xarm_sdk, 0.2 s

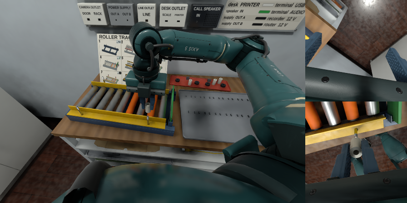R 356 -129 164, 0 0 -100, -56 -83 0, 19. L 433 341 256, 0 0 -100, 0 100 0, 110. Base. Head -24 45. Camera 103 -33 455, 64 -29 -71, -41 -91 0
right.set_servo_cartesian([356.0, -128.7, 164.2, 179.9, 0.0, -33.8])
right.set_gripper_position(144)
left.set_servo_cartesian([433.2, 340.9, 256.4, -180.0, 0.1, 179.9])
left.set_gripper_position(850)
base.move(0.0, 0.0, 0.0)
head.move(-24.2, 45.2)

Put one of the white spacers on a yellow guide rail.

right.set_servo_cartesian([355.0, -125.1, 163.9, 180.0, 0.1, -33.8])
right.set_gripper_position(67)
left.set_servo_cartesian([432.9, 340.3, 256.7, -179.9, 0.1, 179.9])
